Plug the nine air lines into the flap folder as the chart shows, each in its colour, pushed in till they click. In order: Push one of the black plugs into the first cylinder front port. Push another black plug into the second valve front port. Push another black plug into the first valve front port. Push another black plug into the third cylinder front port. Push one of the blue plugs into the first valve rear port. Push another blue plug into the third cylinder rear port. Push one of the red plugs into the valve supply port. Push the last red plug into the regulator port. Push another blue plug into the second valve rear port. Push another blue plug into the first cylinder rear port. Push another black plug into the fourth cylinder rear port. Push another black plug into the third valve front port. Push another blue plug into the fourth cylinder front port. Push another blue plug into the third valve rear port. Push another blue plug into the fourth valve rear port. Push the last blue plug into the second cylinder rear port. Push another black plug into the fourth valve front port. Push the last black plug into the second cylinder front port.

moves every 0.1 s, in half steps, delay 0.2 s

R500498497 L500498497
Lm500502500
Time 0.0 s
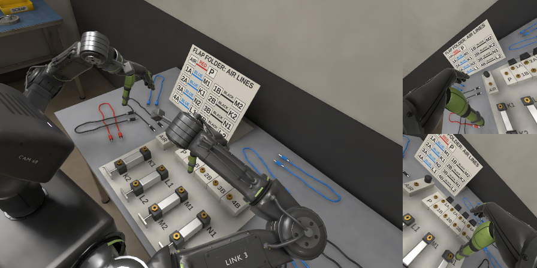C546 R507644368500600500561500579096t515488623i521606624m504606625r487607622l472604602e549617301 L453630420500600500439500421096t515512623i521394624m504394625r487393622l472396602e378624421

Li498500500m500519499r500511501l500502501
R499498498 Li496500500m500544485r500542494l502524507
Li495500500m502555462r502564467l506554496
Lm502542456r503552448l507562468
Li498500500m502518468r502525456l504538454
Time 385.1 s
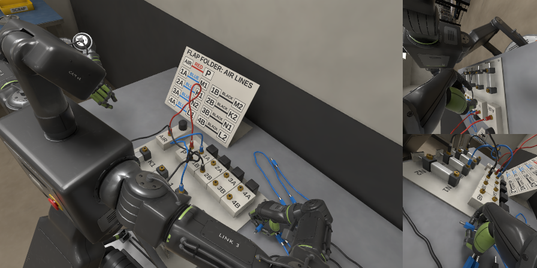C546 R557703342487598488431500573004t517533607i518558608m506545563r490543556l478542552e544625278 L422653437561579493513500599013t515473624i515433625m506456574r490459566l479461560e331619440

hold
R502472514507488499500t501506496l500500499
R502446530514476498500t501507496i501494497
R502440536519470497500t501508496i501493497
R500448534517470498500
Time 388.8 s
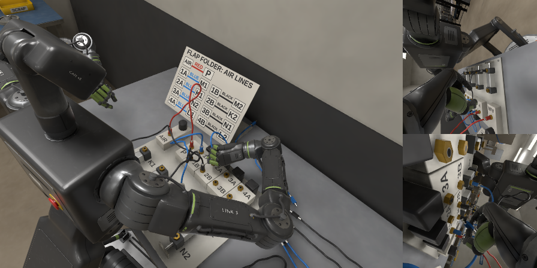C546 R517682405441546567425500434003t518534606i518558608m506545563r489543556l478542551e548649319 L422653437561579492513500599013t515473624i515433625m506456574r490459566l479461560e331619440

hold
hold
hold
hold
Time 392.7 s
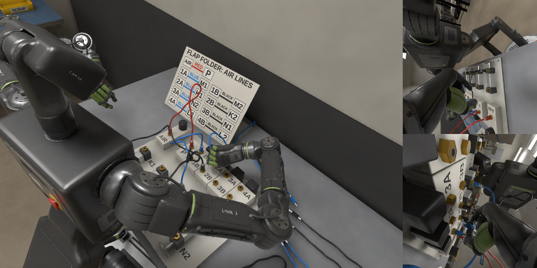C546 R517683405441546567425500434003t517534606i518558608m506545563r489543556l478542551e548650320 L422653437561579492513500599013t515473624i515433625m506456574r490459566l479461560e331620440

hold
hold
hold
hold
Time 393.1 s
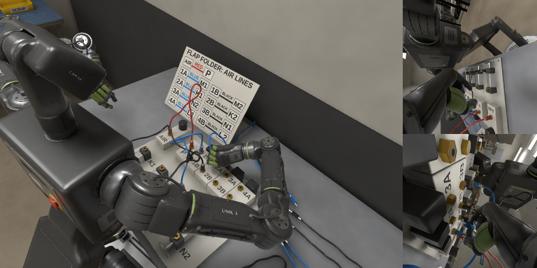C546 R517683405441546567425500434003t517534606i518558608m506545563r489543556l478542551e548650320 L422653437561579492513500599013t515473624i515433625m506456574r490459566l479461560e331620440

hold
hold
hold
hold
hold
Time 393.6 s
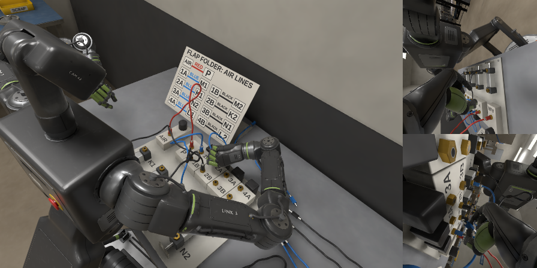C546 R517683405441546567425500434003t517534606i518558608m506545563r489543556l478542551e548650320 L422653437561579492513500599013t515473624i515433625m506456574r490459566l479461560e331620440

hold
hold
hold
hold
hold
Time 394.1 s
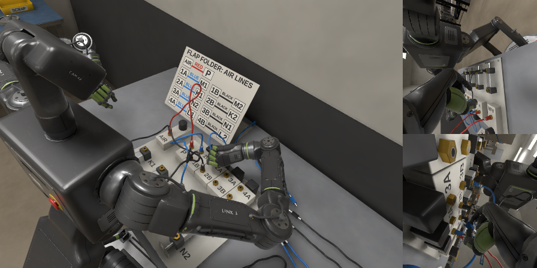C546 R517683405441546567425500434003t517534606i518558608m506545563r489543556l478542551e548650320 L422653437561579492513500599013t515473624i515433625m506456574r490459566l479461560e331620440

hold
hold
hold
hold
hold
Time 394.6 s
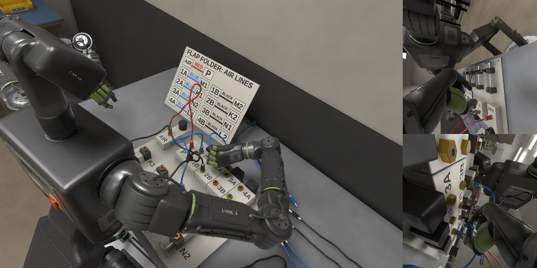C546 R517683405441546567425500434003t517534606i518558608m506545563r489543556l478542551e548650320 L422653437561579492513500599013t515473624i515433625m506456574r490459566l479461560e331620440

hold
hold
hold
hold
hold
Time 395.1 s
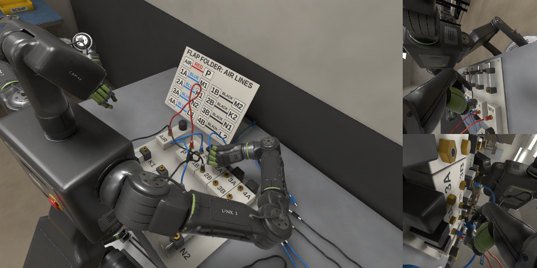C546 R517683405441546567425500434003t517534606i518558608m506545563r489543556l478542551e548650320 L422653437561579492513500599013t515473624i515433625m506456574r490459566l479461560e331620440

hold
hold
hold
Rt501507497
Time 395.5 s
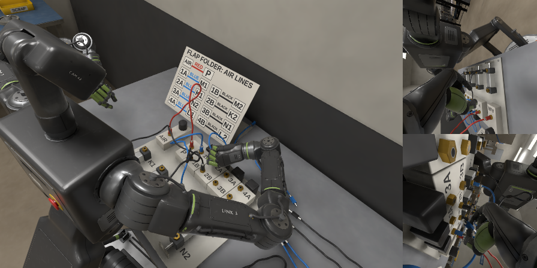C546 R517683405441546567425500434003t517534606i518558608m506545563r489543556l478542551e548650320 L422653437561579492513500599013t515473624i515433625m506456574r490459566l479461560e331620440

hold
hold
hold
hold
hold
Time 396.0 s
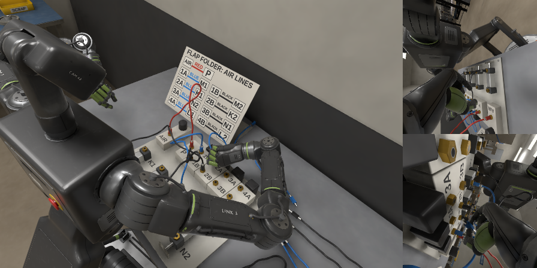C546 R517683405441546567425500434003t517534606i518558608m506545563r489543556l478542551e548650320 L422653437561579492513500599013t515473624i515433625m506456574r490459566l479461560e331620440

hold
hold
hold
hold
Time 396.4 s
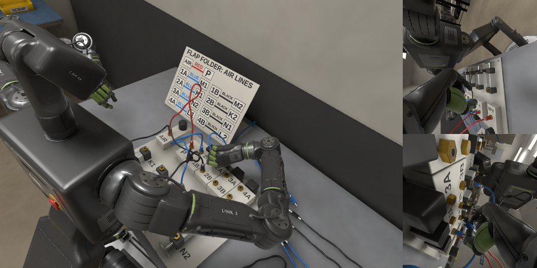C546 R517683405441546567425500434003t517534606i518558608m506545563r489543556l478542551e548650320 L422653437561579492513500599013t515473624i515433625m506456574r490459566l479461560e331620440

hold
hold
hold
hold
hold
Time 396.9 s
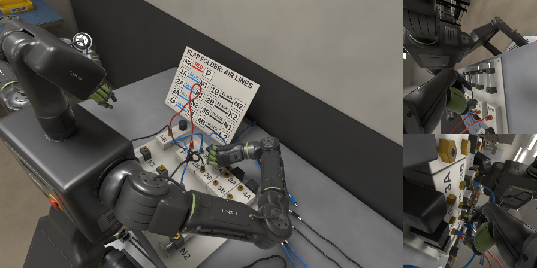C546 R517683405441546567425500434003t517534606i518558608m506545563r489543556l478542551e548650320 L422653437561579492513500599013t515473624i515433625m506456574r490459566l479461560e331620440

hold
hold
hold
hold
hold
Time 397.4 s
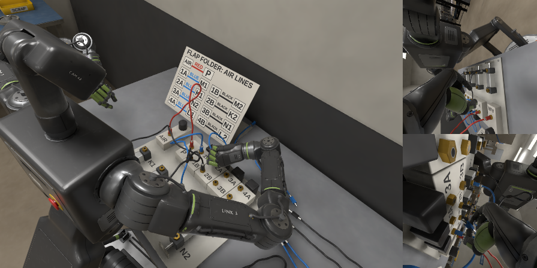C546 R517683405441546567425500434003t517534606i518558608m506545563r489543556l478542551e548650320 L422653437561579492513500599013t515473624i515433625m506456574r490459566l479461560e331620440

hold
hold
hold
hold
hold
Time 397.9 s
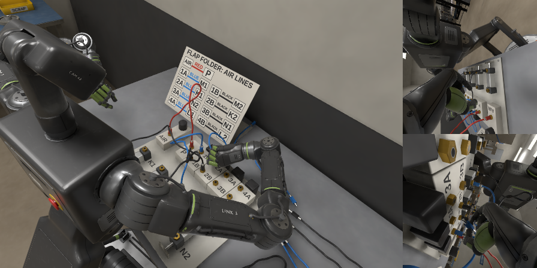C546 R517683405441546567425500434003t517534606i518558608m506545563r489543556l478542551e548650320 L422653437561579492513500599013t515473624i515433625m506456574r490459566l479461560e331620440

hold
hold
hold
hold
hold
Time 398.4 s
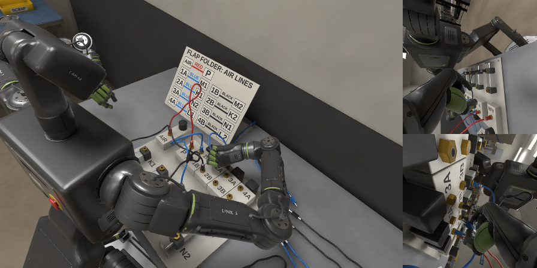C546 R517683405441546567425500434003t517534606i518558608m506545563r489543556l478542551e548650320 L422653437561579492513500599013t515473624i515433625m506456574r490459566l479461560e331620440

hold
hold
hold
hold
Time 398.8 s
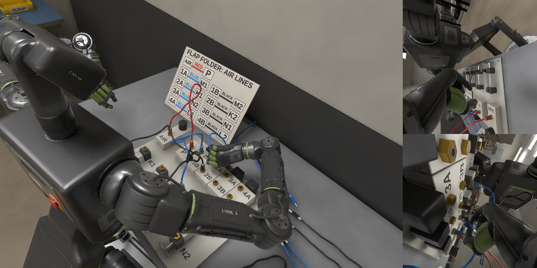C546 R517683405441546567425500434003t517534606i518558608m506545563r489543556l478542551e548650320 L422653437561579492513500599013t515473624i515433625m506456574r490459566l479461560e331620440

hold
hold
hold
hold
hold
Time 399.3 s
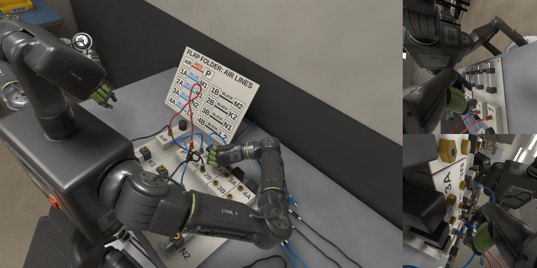C546 R517683405441546567425500434003t517534606i518558608m506545563r489543556l478542551e548650320 L422653437561579492513500599013t515473624i515433625m506456574r490459566l479461560e331620440

hold
hold
hold
hold
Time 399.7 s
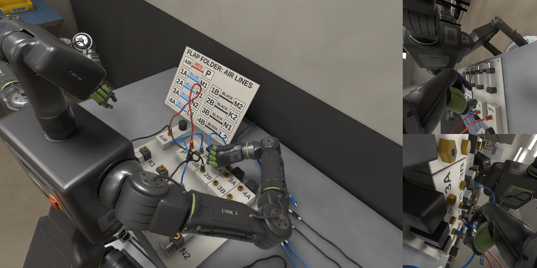C546 R517683405441546567425500434003t517534606i518558608m506545563r489543556l478542551e548650320 L422653437561579492513500599013t515473624i515433625m506456574r490459566l479461560e331620440

hold
hold
hold
hold
hold
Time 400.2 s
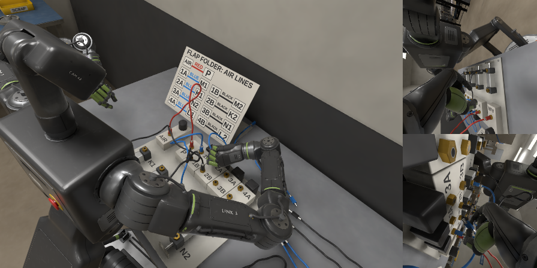C546 R517683405441546567425500434003t517534606i518558608m506545563r489543556l478542551e548650320 L422653437561579492513500599013t515473624i515433625m506456574r490459566l479461560e331620440

hold
hold
hold
hold
hold
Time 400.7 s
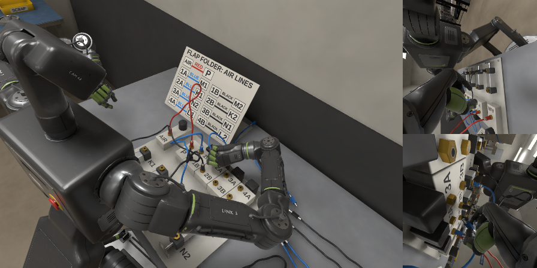C546 R517683405441546567425500434003t517534606i518558608m506545563r489543556l478542551e548650320 L422653437561579492513500599013t515473624i515433625m506456574r490459566l479461560e331620440

hold
hold
hold
hold
hold
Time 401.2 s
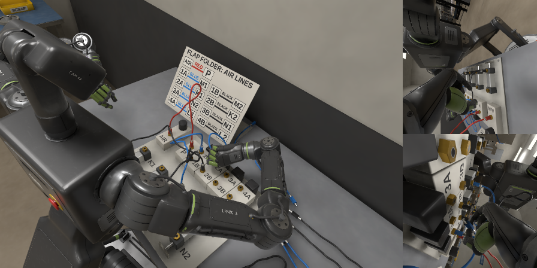C546 R517683405441546567425500434003t517534606i518558608m506545563r489543556l478542551e548650320 L422653437561579492513500599013t515473624i515433625m506456574r490459566l479461560e331620440

hold
hold
hold
hold
hold
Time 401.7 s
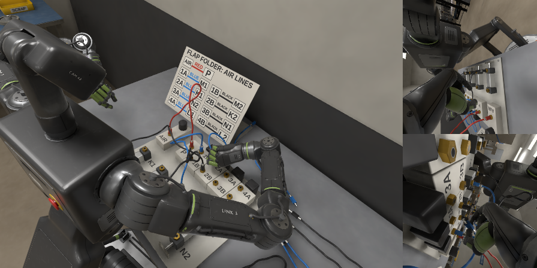C546 R517683405441546567425500434003t517534606i518558608m506545563r489543556l478542551e548650320 L422653437561579492513500599013t515473624i515433625m506456574r490459566l479461560e331620440

hold
hold
hold
hold
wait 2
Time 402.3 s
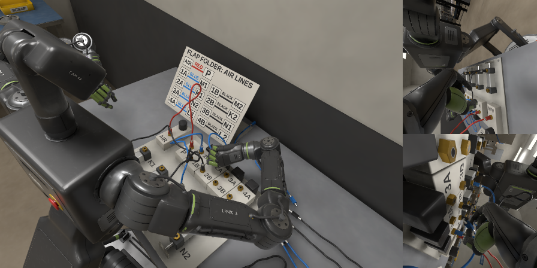C546 R517683405441546567425500434003t517534606i518558608m506545563r489543556l478542551e548650320 L422653437561579492513500599013t515473624i515433625m506456574r490459566l479461560e331620440

hold
hold
hold
hold
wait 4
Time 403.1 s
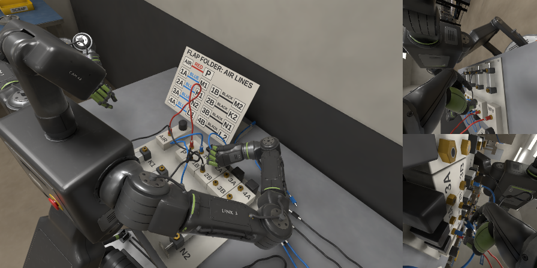C546 R517683405441546567425500434003t517534606i518558608m506545563r489543556l478542551e548650320 L422653437561579492513500599013t515473624i515433625m506456574r490459566l479461560e331620440

hold
hold
hold
hold
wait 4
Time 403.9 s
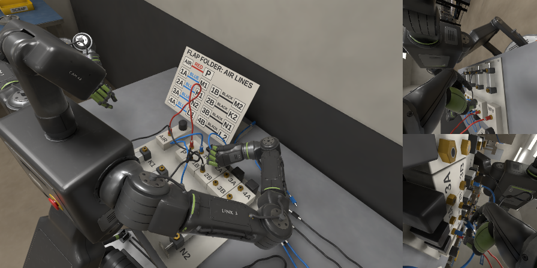C546 R517683405441546567425500434003t517534606i518558608m506545563r489543556l478542551e548650320 L422653437561579492513500599013t515473624i515433625m506456574r490459566l479461560e331620440

hold
hold
hold
hold
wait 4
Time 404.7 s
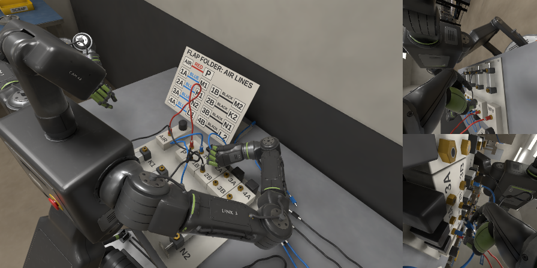C546 R517683405441546567425500434003t517534606i518558608m506545563r489543556l478542551e548650320 L422653437561579492513500599013t515473624i515433625m506456574r490459566l479461560e331620440

hold
hold
hold
hold
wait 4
